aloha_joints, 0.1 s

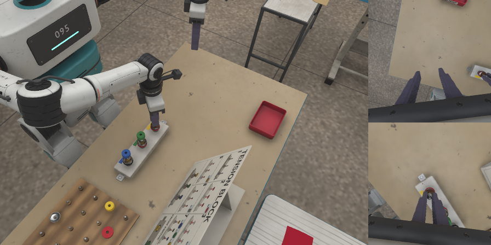R joints 103 -2 -109 87 -75 72 31, 404 69 73, 0 0 -100, 80 -60 0, 13. L joints 122 73 -103 115 106 -102 71, 374 351 219, 0 0 -100, 49 -87 0, 50. Torso joints 380. Base. Camera 801 -361 915, -30 48 -83, 82 58 3
[2.129, 1.279, -1.800, 1.999, 1.845, -1.782, 1.239, 0.39, 1.800, -0.029, -1.906, 1.515, -1.313, 1.253, 0.535, 0.11, 0.380, 0.000, 0.000, 0.000]

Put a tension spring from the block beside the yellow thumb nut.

[2.129, 1.279, -1.800, 1.999, 1.845, -1.782, 1.239, 0.39, 1.814, -0.025, -1.892, 1.517, -1.301, 1.268, 0.532, 0.08, 0.380, 0.000, 0.000, 0.000]
